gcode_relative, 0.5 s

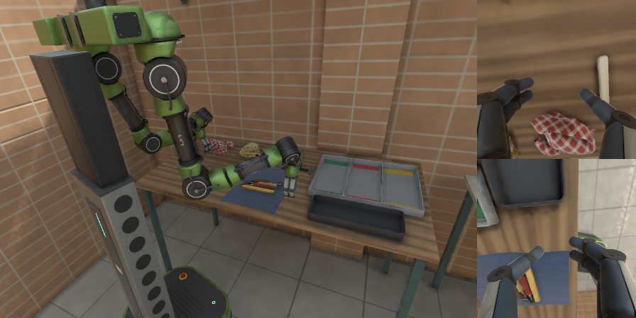R 427 -440 113, 0 0 -100, -96 -28 0, 39, tips 0 -29 146, 12 28 146, -12 27 146. L 530 253 74, 0 -1 -100, -4 100 -1, 71, tips 0 45 144, 12 -42 144, -12 -44 146. Base. Camera -375 -928 771, 63 62 -47, 66 -74 -8

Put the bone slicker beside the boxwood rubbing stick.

T1 G91 G1 X0.0 Y0.3 Z0.2 A0.0 B0.0 C0.0 S39.1
T2 G91 G1 X7.4 Y79.1 Z-9.8 A0.1 B0.0 C13.6 S45.4
T2 M100 (thumb) 0.0 -10.3 -9.2
T2 M100 (index) 0.0 9.1 -7.7
T2 M100 (middle) 0.0 13.2 -10.7
